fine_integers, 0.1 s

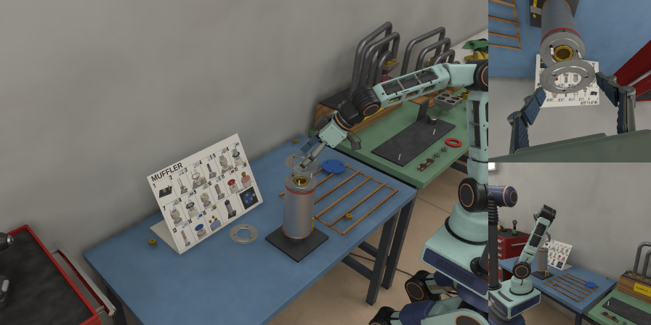R 486 323 364, 51 30 -81, -50 87 0, 105. Base. Camera -238 1251 1144, 60 -56 -57, -68 -73 0
48628,32266,36375,-6520,24339,2120,10509,0,0,0

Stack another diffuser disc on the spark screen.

48483,32270,33751,-6529,24341,2112,10021,2,2,1
